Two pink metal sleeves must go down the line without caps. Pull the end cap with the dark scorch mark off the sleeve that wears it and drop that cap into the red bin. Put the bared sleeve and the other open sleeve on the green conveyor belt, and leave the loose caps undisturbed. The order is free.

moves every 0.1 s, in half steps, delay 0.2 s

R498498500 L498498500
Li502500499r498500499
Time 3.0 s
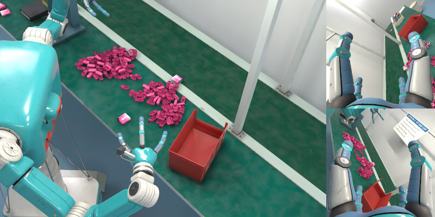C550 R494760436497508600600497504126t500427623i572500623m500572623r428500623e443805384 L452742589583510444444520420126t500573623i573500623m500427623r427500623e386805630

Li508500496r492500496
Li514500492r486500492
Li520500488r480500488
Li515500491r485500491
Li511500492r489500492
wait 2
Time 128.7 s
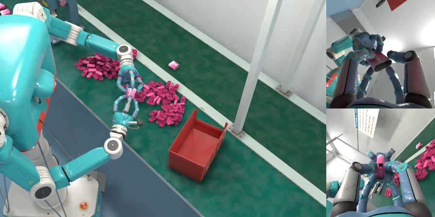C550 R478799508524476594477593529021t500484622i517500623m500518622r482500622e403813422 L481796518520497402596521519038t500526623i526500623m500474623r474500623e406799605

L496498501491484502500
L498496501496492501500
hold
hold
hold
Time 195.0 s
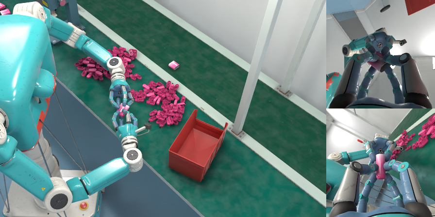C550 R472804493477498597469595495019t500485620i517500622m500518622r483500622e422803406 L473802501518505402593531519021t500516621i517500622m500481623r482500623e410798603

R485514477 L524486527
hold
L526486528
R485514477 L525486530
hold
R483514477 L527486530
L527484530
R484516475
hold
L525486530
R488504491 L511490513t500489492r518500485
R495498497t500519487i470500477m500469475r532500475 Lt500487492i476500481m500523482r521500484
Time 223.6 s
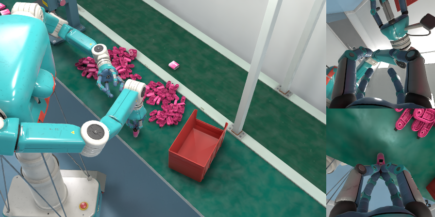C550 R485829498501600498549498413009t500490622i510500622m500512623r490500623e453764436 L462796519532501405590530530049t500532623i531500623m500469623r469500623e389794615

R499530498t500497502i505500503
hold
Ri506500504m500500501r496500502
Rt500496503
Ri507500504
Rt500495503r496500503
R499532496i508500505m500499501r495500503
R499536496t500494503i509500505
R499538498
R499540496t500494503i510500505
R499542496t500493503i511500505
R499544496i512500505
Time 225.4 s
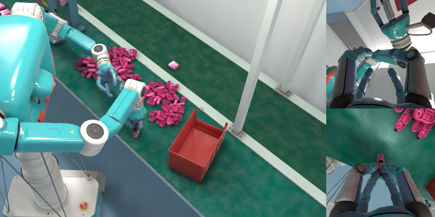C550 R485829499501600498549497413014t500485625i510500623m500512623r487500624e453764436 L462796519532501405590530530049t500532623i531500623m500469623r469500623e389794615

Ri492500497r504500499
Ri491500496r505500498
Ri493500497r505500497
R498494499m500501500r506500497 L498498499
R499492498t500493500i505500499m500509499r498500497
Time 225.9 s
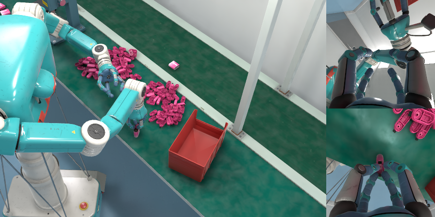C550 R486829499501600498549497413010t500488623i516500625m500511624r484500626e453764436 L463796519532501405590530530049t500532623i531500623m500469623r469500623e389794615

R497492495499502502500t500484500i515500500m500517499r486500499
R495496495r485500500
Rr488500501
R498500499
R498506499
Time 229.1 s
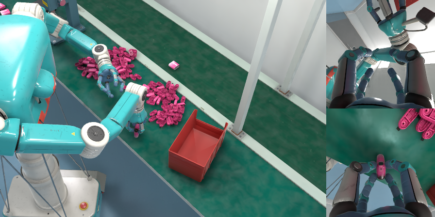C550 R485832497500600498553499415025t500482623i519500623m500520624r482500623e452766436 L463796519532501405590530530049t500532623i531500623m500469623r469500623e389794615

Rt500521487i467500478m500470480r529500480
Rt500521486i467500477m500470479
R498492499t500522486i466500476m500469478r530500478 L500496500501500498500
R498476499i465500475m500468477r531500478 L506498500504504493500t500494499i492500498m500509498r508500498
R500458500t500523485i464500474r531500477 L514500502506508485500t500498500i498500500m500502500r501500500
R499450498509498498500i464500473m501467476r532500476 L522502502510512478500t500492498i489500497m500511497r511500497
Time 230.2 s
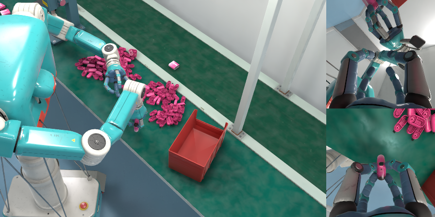C550 R485821497502599511554508416021t500484622i519500623m500519622r484500622e454764425 L469798519521505402597508521041t500528623i527500622m500473622r473500622e398796612

R496478493536498495500 L529504502515516469500
R495478495536498495500 L529506500515518469500
R495478495535496495500 L527506499514518471500
R496480493535496495500 L526504497514516471500
R494480492536498495500 L522504496515516469500
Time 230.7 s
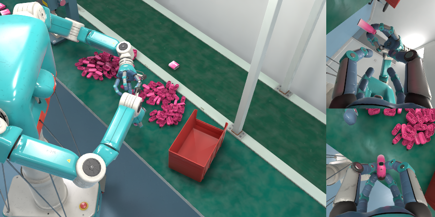C550 R484815496505590544557534425021t500484622i519500623m500519622r484500622e451770408 L478800519508514401597476504045t500529623i529500623m500471623r471500623e410795608

R493480494536498495500 L521504493515516469500
R495480495536496495500m501466474 L515504490515516469500
R495482495535496495500m501466474 L508504486512516470500
R495482495535498495500m501466474 L503504482512516470500
R495484495532498496500m502466474 L499504479514514473500
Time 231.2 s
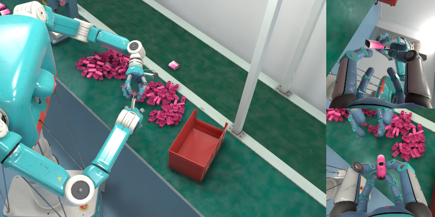C550 R483810495507570571561554442021t500484622i519500623m500519622r484500622e442780396 L484803518498526404585450485045t500529623i529500623m500471623r471500623e421791604

R497486497524498496500m502466474e476520487 L498502483510510478500
R499488498518500496500m502466474e484512491 L499498489506508485500
R498492499511500499500m502466474 L497498495504504493500
Rm502466474r532501476
Rm502466474
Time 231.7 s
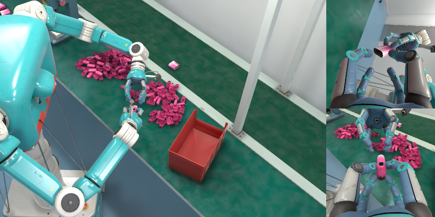C550 R483806494508549587564564458021t500484622i519500623m500519622r484500622e434787391 L484805513494536407569434470045t500529623i529500623m500471623r471500623e426790602

Rm502466474
Rm502466474 L499496498t500499500i499500500m500501500r501500500
Rm502466474r532501476 L501500490494502500500t500495498i494500498m500506498r506500498
Ri463501472m502466474r532501476 L503502480485502502500t500499500i499500500m500501500r501500500
Ri463501472m502466474r532501476 L502504476485500502500
Rt501523485i463501472m502466474r532501476 L500504475487500501500
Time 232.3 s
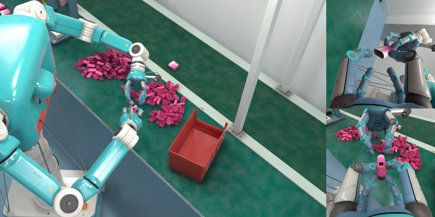C550 R483806494508547588564565459021t500484622i519500623m500519622r484500622e434787391 L484805512493536407568434470043t500528623i528500623m500472623r472500623e426790601

Rt501523485i463501472m502466474r532501476 L498504477491502502500
Rt501523485i463501472m502466474r532501476 L498502477
Rt501523485i463501472m502466474r532501476 L498502477
Rt501523485i463501472m503466474r532501476 L498502479
Rm503466473r532501476
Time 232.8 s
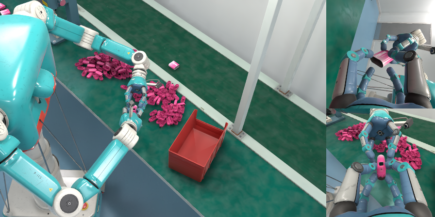C550 R483806494508547588564565459021t500484622i519500623m500519622r484500622e434787391 L485807505492526404569432476042t500528623i528500623m500472623r472500623e427794594

Rm503466473r532501476
Rm503466473r532501476 L498496499
Rt501523485i463501472m503466474
Ri463501471m503466473r532501476 Lt500496500i496500500m500504500r504500500
Ri463501471m503466473r532501476 Lt500495500m500505500
Ri463501471m503466473r532501476 Lt500495500i495500500r504500500
Rt501523485i463501472m503466474r532501477 Lt500495500i495500500m500505500r505500500
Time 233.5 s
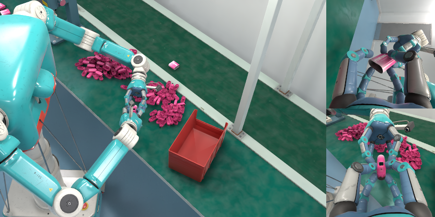C550 R483806494508547588564565459021t500484622i518500623m500519622r484500622e434787391 L485808502492526404569432476042t500527623i528500623m500472623r472500623e427795593

Rt501523485i463501472m503466473r532501477 Lt500495500i495500500m500505500r505500500
Rt501523485i463501472m503465473r532501477 Lt500495500i495500500m500505500r505500500
Rt501523485i463501472m503465473r532501477 Lt500499500i495500500m500503500r505500500
Rt501523485i463501471m503465473r532501477 Li498500500m500500499r501500500
Rt501523485i463501471m503465473r532501477 Lt500488494i484500492m500517492r516500492
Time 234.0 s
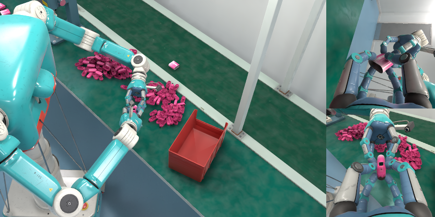C550 R483806494508547588564565459021t500484622i518500623m500519622r484500622e434787391 L485808502492526404569432476028t500520624i520500624m500479624r479500624e427795593

Rt501524484i462501470m503465472r532501476 Lt500476486i470500480m500532480r530500480
Rt501524484i462501469m503464471r533501475 Lt500470479i462500469m500540469r539500469
Rt501525484i461501469m503464471r533501475 Lm500538470r537500471
Rt501526482i460501467m503462468r535501473 Lt500473481i465500471
Rt501526482i460501467m503462468r535501472 Li465500472
Rt501526482i461501467m503462468r535501472
Rt501526482i461501467m503462468r535501472
Rt501526482i461501468m503462468r535501473
Rt501526482i461501468m503462468r535501473
Rt501526482i461501468m503462468r535501473
R497494495t501526482i460501468m503462468r535501473 L499498504
R497488481t501526482i460501468m503462468r535501473 L501506519
R496480468t501526482i460501467m503462468r535501473 L503514534
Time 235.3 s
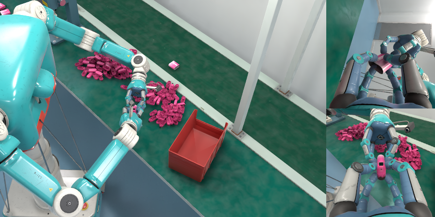C550 R483806494508547588564565459021t500484622i518500623m500519622r484500622e434787391 L485808502491526404570432475021t500517622i517500622m500482622r481500622e428795592

R498480468t500527480m500463470r536500468 L505516536
Rt500519486i469500473m500473478r529500474
Rt500516488i474500478m500477482r526500478
R500498500t500492506i507500506m500509507r493500506
Rt500494506i505500506m500507507r495500506
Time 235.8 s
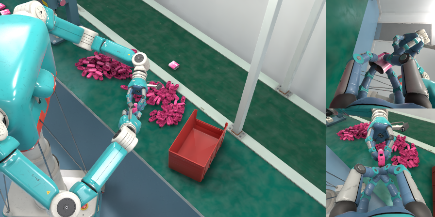C550 R482803490508547588564565459000t500495617i505500617m500506616r495500617e433786387 L485810507492526404569432476021t500517622i517500622m500482622r482500622e426795594

Ri503500505m500506506r497500505
Rt500501502i499500502m500501503r501500502
Rt500504501i496500501m500497501r504500501
Rt500505500i494500500m500495500r506500500
Rt500505500m500495500r504500500
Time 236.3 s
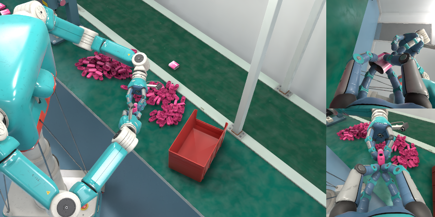C550 R482803490508547588564565459011t500489623i510500623m500512623r490500623e433786388 L485810507492526404569432476021t500517622i517500622m500482622r482500622e426795594

Rt500500501i499500500m500500501r500500501
Rt500486504i525500506m500518505r475500506
Rt500461505i560500501m500536506r440500501
Rt500448501i581500486m500551501r419500486
Rt500452496m500548496r435500481
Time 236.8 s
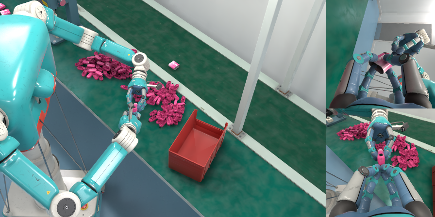C550 R482804490508547588564565459006t500491625i508500625m500510624r492500625e433786388 L485810507492526404569432476021t500517622i517500622m500482622r482500622e426795594

R498496499t500470494m500533494r465500484
Rt500485495i516500489m500518494r487500491
Rt500494497i509500493r494500496
Ri506500495m500502498r492500493
R499496502499496496500t500509499i504500497m500493499
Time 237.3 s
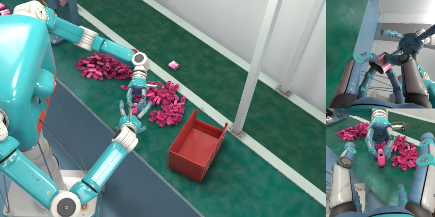C550 R482803490508547588564565459126t500430624i590500613m500570625r412500615e433786388 L485810507492526404569432476021t500517622i517500622m500482622r482500622e426795594

R499498502499492487500t500514500m500489500
R499498504499490479500t500513500m500489500
R498500506497486472500t500509500m500489500
R500500508498482470500t500506500m500489500
R500500508498482468500t500505500m500489500
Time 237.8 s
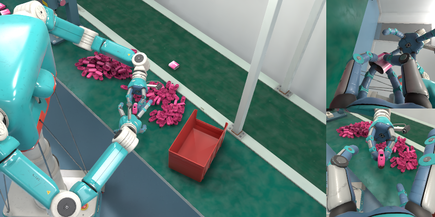C550 R482804490508547588571559462108t500440623i596500608m500562624r404500609e433786388 L485810507492526404569432476021t500517622i517500622m500482622r482500622e426795594

R500500506499482466500t500505500m500489500
R500500508499482466500t500506500m500489498
R500500508498482468500t500507500m500489495
R500498506496482468500t500508500m500488491
R500498506496482468500t500508498m500487489
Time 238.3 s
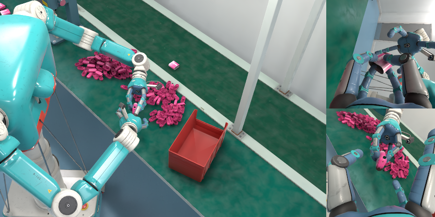C550 R483805492507547588591533475084t500449623i596500608m500546623r404500608e434787390 L485810507492526404569432476021t500517622i517500622m500482622r482500622e426795594

R500500506498484468500t500507496m500488492
R498500506499486475500t500509493m500490496
R498498506499490481500t500511491m500497499
R499496504499494489500t500512492m500496500
Rt500509495
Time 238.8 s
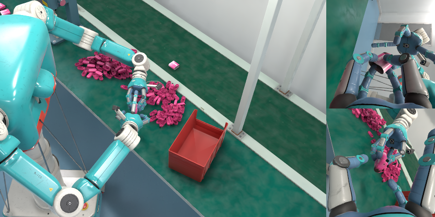C550 R483806494506547588599505490053t500461619i596500608m500528612r404500608e434787391 L485810507492526404569432476021t500517622i517500622m500482622r482500622e426795594

R498496499501500498500t500507498
Rt500501501m500496498
Rt500502499i497500503m500487493r503500502
Rt500500499i500500499m500501500r499500500
Rt500502499m500503502
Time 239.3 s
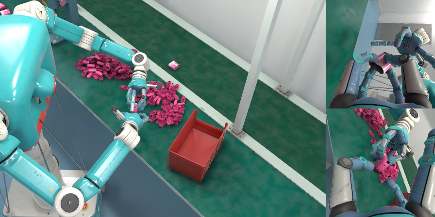C550 R483806495506547588600500493036t500474612i596500608m500524611r404500608e434787392 L485810507492526404569432476021t500517622i517500622m500482622r482500622e426795594

R501500504i501500499
R501504513
R501506519i502500498
R501508521i503500497m500501500
R501508521
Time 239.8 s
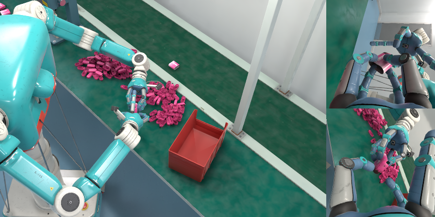C550 R483806496506547588600500493034t500476611i594500610m500523611r403500608e435787393 L485810507492526404569432476021t500517622i517500622m500482622r482500622e426795594

R501508519
R501504513 Lt500474482i465499471r537499470
R498500506
hold
Rt500501500i502500498m500499500
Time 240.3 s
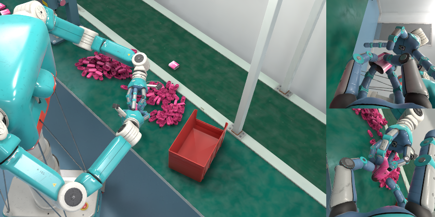C550 R484809501506547588600500493035t500476611i594500611m500524611r403500608e436788398 L485810507492526404569432476021t500517622i517500622m500482622r482500622e426795594

Rt500505500m500495500
Rt500505500
Rt500504500m500495500
Rt500504500m500495500
Rm500495500
Rt500504500m500495500
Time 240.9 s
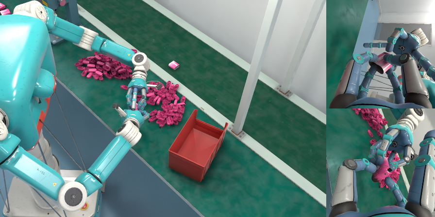C550 R484809501506547588600500493026t500481611i593500611m500520611r403500608e436788398 L485810507492526404569432476021t500517622i517500622m500482622r482500622e426795594

Rt500504500m500494500
Rt500504500m500494500
Rt500499500m500497500
Rt500507494i502500499m500489491r503500502
Rt500514488i499500501m500480481r505500504
